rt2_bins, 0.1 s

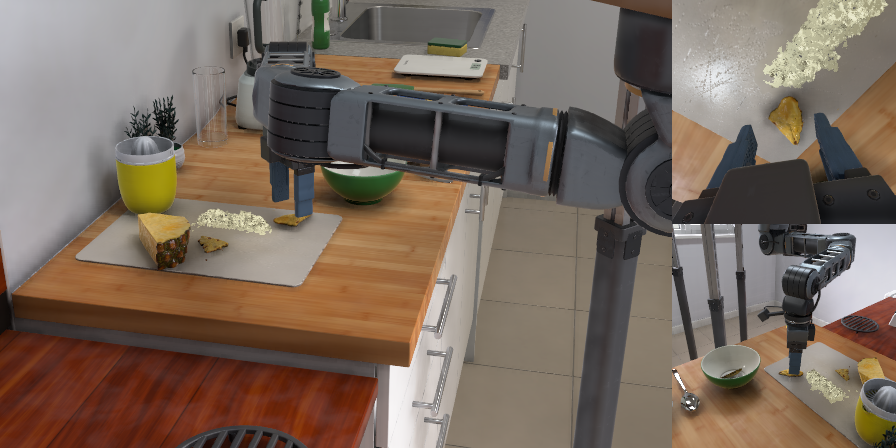R 418 -638 46, 0 0 -100, 2 -100 0, 64. Camera 1098 613 648, -47 -78 -41, -85 52 0

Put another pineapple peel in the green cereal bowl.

0 128 128 126 128 128 128 83
